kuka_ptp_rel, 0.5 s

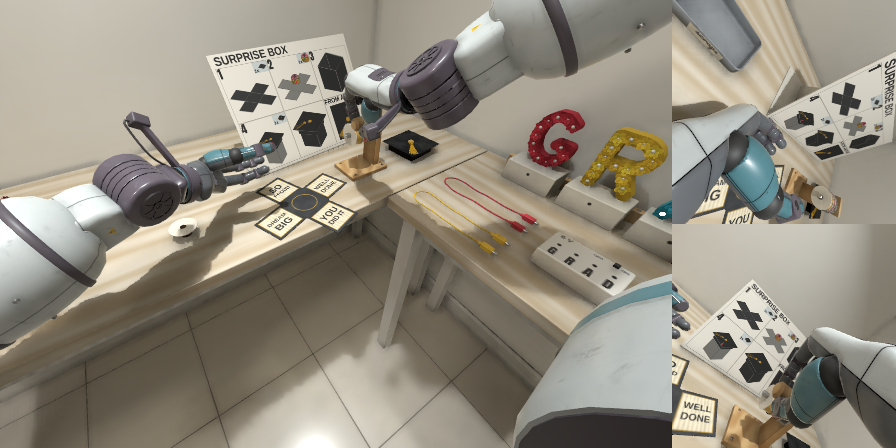R joints 29 131 -13 135 13 -48 113, 672 -464 176, 46 -30 -84, 86 -7 50, 9, tips 23 38 153, 25 79 155, 9 56 78. L joints 108 24 -80 101 -120 32 -36, 761 -266 121, -8 -100 0, -71 5 70, 78, tips 22 -9 153, 30 -107 154, 5 -108 154. Torso joints 282. Camera 242 -52 436, 57 -46 -69, -63 -78 0

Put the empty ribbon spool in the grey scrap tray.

R: PTP_REL {A1 -11.81, A2 -1.22, A3 8.79, A4 -4.70, A5 -0.56, A6 -3.06, A7 0.69}
R: GRIP(0.0)
L: PTP_REL {A1 -0.05, A2 0.00, A3 -0.02, A4 0.00, A5 -0.05, A6 -0.03, A7 0.01}
L: GRIP(78.1)
